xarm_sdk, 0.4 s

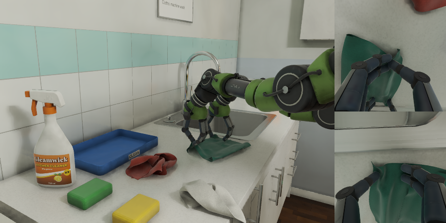R 677 -331 17, -3 0 -100, -100 -6 3, 42, tips 0 -30 144, 12 29 146, -12 29 146. L 697 -146 45, 0 -1 -100, 100 -2 0, 0, tips 0 4 142, 12 -5 144, -12 -7 145. Base. Camera 285 687 381, 52 -82 -24, -84 -54 1
right.set_servo_cartesian([677.1, -330.9, 16.8, 178.4, -0.1, -86.4])
right.set_gripper_position(281)
right.move_thumb(0.0, -29.7, 144.2)
right.move_index(11.5, 29.4, 146.0)
right.move_middle(-11.5, 28.7, 146.0)
left.set_servo_cartesian([697.4, -145.6, 44.7, 180.0, 0.6, 88.8])
left.set_gripper_position(0)
left.move_thumb(0.0, 3.7, 141.5)
left.move_index(11.5, -5.3, 144.1)
left.move_middle(-11.5, -6.8, 144.7)
base.move(0.0, 0.0, 0.0)

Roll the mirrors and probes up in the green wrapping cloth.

right.set_servo_cartesian([669.3, -331.2, 12.1, 177.2, -0.1, -86.4])
right.set_gripper_position(39)
right.move_thumb(0.0, -11.1, 140.5)
right.move_index(11.5, 12.7, 143.0)
right.move_middle(-11.5, 12.3, 143.6)
left.set_servo_cartesian([697.4, -145.8, 44.7, 180.0, 0.6, 88.7])
left.move_thumb(0.0, -11.0, 133.4)
left.move_index(11.5, 6.3, 138.6)
left.move_middle(-11.5, 8.1, 137.7)
